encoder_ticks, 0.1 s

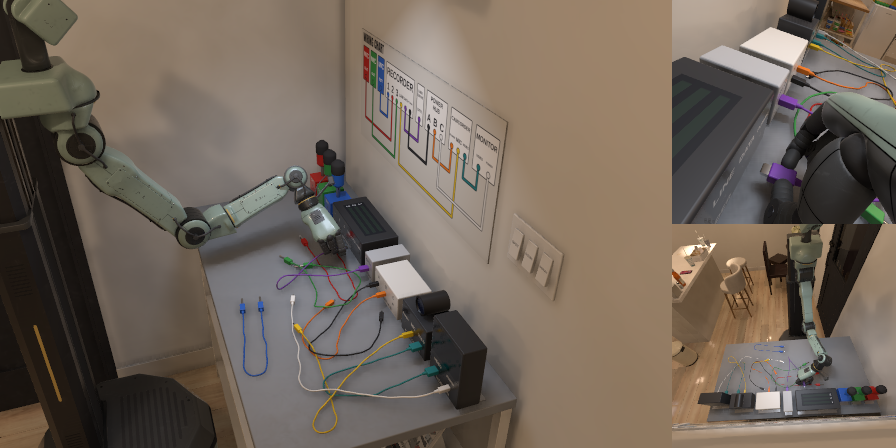R joints -8 30 80 -41 -94 95, 744 -53 825, 34 -3 -94, 0 -100 3, 4, tips 23 39 128, 24 71 131, 8 54 76, -14 51 68. Torso joints 566. Base. Camera 241 -1566 1894, 26 81 -52, 95 -32 -1
1961,2393,2956,1582,975,3131,4,23,39,128,24,71,131,8,54,76,-14,51,68,566,0,0,2048

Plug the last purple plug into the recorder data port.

1961,2398,2950,1582,977,3131,0,25,56,121,27,55,122,8,54,76,-14,50,68,566,0,0,2048
